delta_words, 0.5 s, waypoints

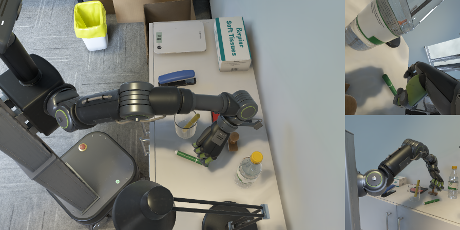R 75 922 362, -40 90 16, -42 -2 -91, 21, tips 18 25 98, 20 75 98, 7 50 70, -12 46 64, -26 44 58. Camera 1793, -3 88 48, 100 3 0

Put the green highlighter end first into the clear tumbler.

R right 1 down 21 near 15 tipaway 2 ccw 1 tipleft 3 open 1t500500500i500500501r500500499l500500500
